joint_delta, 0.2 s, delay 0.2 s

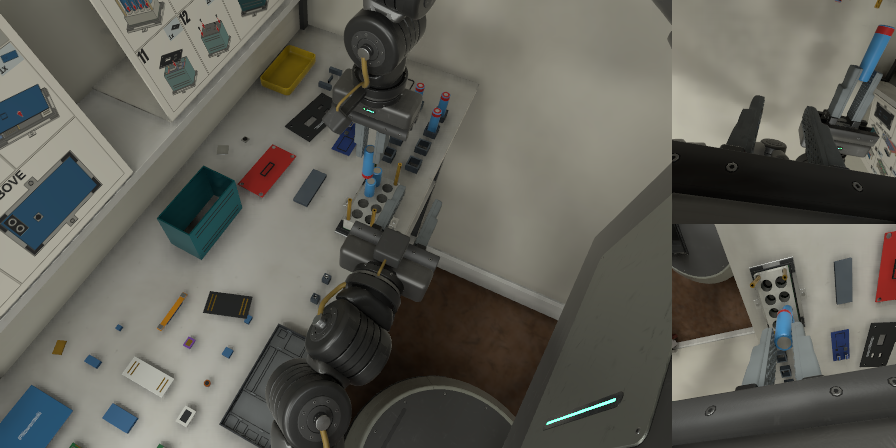R joints 109 30 -117 123 -66 5 -97, 440 -209 1035, -1 0 -100, 99 13 0, 17. L joints 13 10 -46 122 -39 -17 34, 330 -142 1071, 13 -99 0, 99 13 0, 40. Torso joints 828. Base. Camera 239 205 1585, 27 -43 -86, -83 -56 2

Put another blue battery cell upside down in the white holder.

R429487469467531427476492 L498501500497501503496500 T502 B500500500
